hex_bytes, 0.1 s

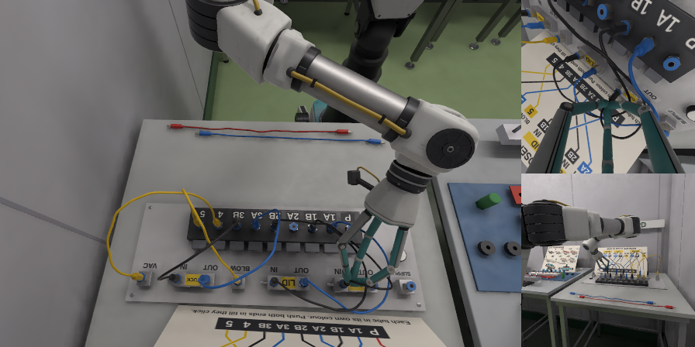R 163 560 52, -28 74 -61, 95 31 -7, 0, tips 0 -5 200, -1 3 199, -6 2 200. Base. Camera 654, -1 90 43, 100 1 0

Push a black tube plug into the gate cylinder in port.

7FD8077EF800800800FFF80077982689B85B83276C854832800800800
